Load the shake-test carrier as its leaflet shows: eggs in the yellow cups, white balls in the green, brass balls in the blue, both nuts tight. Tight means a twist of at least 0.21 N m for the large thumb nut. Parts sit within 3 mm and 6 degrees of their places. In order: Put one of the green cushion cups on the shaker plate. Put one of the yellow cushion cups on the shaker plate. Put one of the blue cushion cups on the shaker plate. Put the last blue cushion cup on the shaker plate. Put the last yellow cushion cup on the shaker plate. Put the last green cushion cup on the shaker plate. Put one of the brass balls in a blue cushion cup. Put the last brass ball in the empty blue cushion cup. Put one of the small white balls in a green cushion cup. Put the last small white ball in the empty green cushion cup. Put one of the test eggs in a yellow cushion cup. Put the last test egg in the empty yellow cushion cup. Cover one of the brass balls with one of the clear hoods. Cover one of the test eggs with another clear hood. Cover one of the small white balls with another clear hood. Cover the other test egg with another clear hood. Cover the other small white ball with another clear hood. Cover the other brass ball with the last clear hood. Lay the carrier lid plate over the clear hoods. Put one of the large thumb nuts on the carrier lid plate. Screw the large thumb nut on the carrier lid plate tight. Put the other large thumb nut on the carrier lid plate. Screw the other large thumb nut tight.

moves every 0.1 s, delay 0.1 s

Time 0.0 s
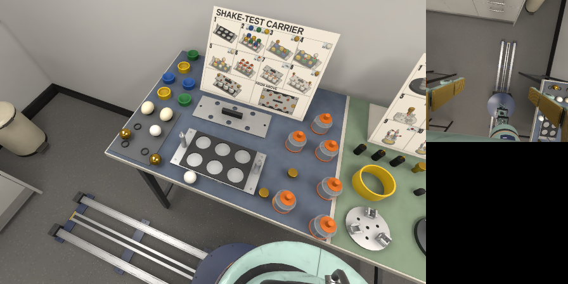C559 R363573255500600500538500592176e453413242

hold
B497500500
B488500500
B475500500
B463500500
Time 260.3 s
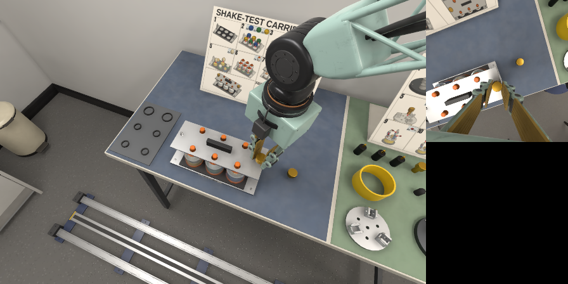C559 R533638324500600500553500415028e592479254

R500500500500536500500
R500500500500536500500
R500500500500536500500
R500500500500536500500
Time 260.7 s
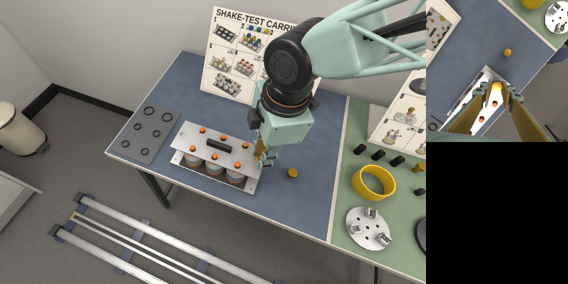C559 R533638325500600500502500400028e591479254

R500500500500536500500
R500500500500532500500
R501499500500519500500
hold
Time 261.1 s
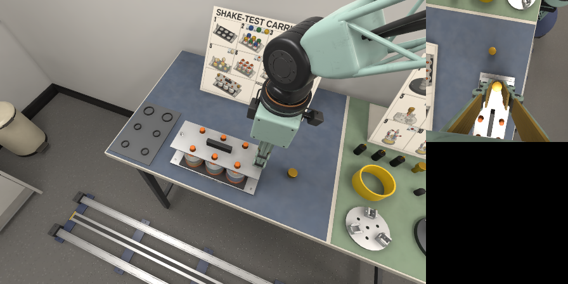C559 R533638325500600500459500409028e591479254

R500499500500501500500
hold
hold
R500500500500500500516
hold
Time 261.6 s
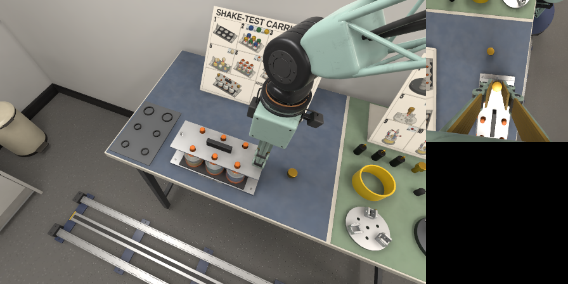C559 R533638325500600500458500409028e591479254

hold
hold
hold
hold
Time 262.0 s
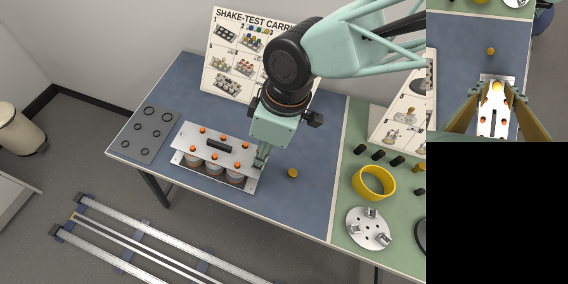C559 R533638325500600500458500409045e591479254

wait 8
R500500500500497500500
R500500500500486500500
R500500500500475500500
R501500500500470500500
R501500500500469500500
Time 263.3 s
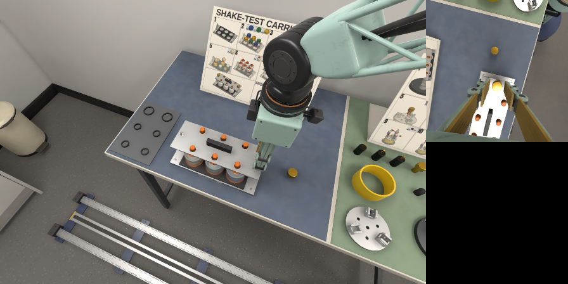C559 R533638325500600500488500401045e591479254

R501500500500469500500
R500500500500469500500
R500500500500469500500
R500500500500469500500
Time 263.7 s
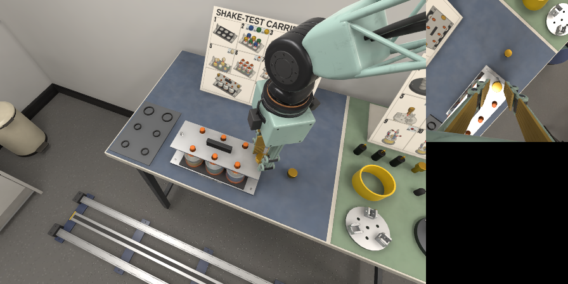C559 R533638325500600501535500406045e592479254

R500500500500469500500
R500499500500470500500
R500499500500470500500
R500500499500469500500
